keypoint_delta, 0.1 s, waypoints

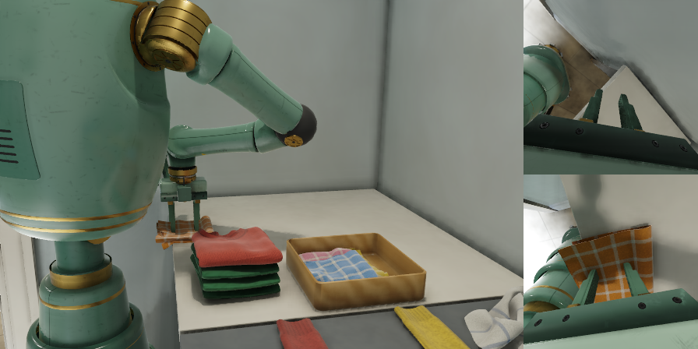R -190 406 1119, 0 100 0, 98 0 22, 46. L -288 335 1318, 14 95 27, 69 -29 66, 30. Base. Camera 1222, 0 24 97, 100 -1 0

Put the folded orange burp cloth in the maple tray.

R497501499501501499501501498 L499500500502500500502500500
